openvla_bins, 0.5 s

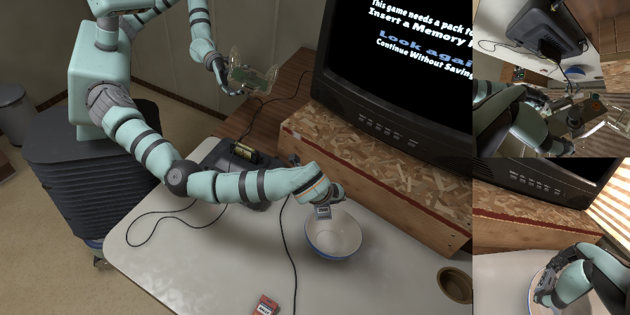R 221 107 815, -9 42 90, 99 -6 13, 38, tips 11 14 105, 17 64 105, 4 64 106. L 22 -236 953, 83 13 -54, 23 -97 11, 64, tips 13 -2 105, 18 -79 105, 3 -79 105. Camera 806, 0 -68 -73

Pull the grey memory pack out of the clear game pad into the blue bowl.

151 161 124 65 130 100 72 128 128 128 128 128 128 128 128 128 128 128 128 128 128 128 155 128 128 128 128 128 128 128 128 128
